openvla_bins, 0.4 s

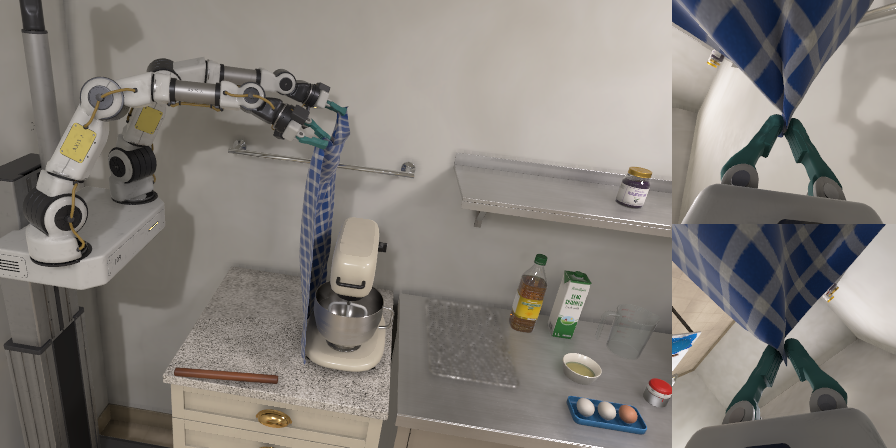R -29 -197 1223, 86 48 19, 30 -76 57, 2. L 14 -335 1528, 83 32 45, -40 -20 89, 2. Camera 1005, 10 -90 -42

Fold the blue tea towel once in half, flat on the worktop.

128 128 128 128 128 128 0 128 128 128 128 128 128 0
